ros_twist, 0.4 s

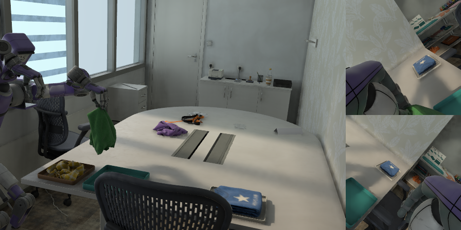R 464 -193 452, 14 1 -99, 98 14 14, 27, tips 15 26 124, 21 68 125, 4 67 125, -13 69 122. L 601 137 343, 31 0 -95, -95 0 -31, 0, tips 16 -36 125, 20 -50 126, 8 -49 126, -13 -47 122. Base. Camera 1434 -1413 782, -27 93 -26, 95 30 6

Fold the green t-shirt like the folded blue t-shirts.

right_twist: {linear: {x: 0.000, y: 0.000, z: 0.000}, angular: {x: 0.00, y: 0.00, z: 0.00}}
right_gripper: {position: 0.027}
right_thumb: {thumb_x: 0.000, thumb_y: 0.000, thumb_z: 0.000}
right_index: {index_x: 0.000, index_y: 0.000, index_z: 0.000}
right_middle: {middle_x: 0.000, middle_y: 0.000, middle_z: 0.000}
right_ring: {ring_x: 0.000, ring_y: 0.000, ring_z: 0.000}
left_twist: {linear: {x: 0.000, y: 0.000, z: 0.000}, angular: {x: 0.00, y: 0.00, z: 0.00}}
left_gripper: {position: 0.000}
left_thumb: {thumb_x: 0.000, thumb_y: 0.000, thumb_z: 0.000}
left_index: {index_x: 0.000, index_y: 0.000, index_z: 0.000}
left_middle: {middle_x: 0.000, middle_y: 0.000, middle_z: 0.000}
left_ring: {ring_x: 0.000, ring_y: 0.000, ring_z: 0.000}
cmd_vel: {linear: {x: 0.013, y: -0.162}, angular: {z: -0.004}}
